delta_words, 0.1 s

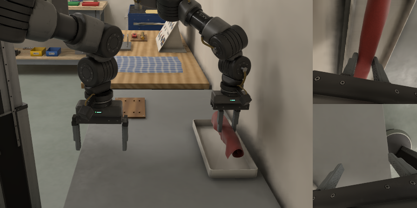R -135 448 764, 0 100 0, -100 0 -2, 110. L 236 488 955, 0 100 0, -100 0 -6, 35. Base. Camera 569, 1 39 92, 100 -2 0

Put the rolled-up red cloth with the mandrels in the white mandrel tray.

R left 1 L left 1 down 1 close 9 B500500500
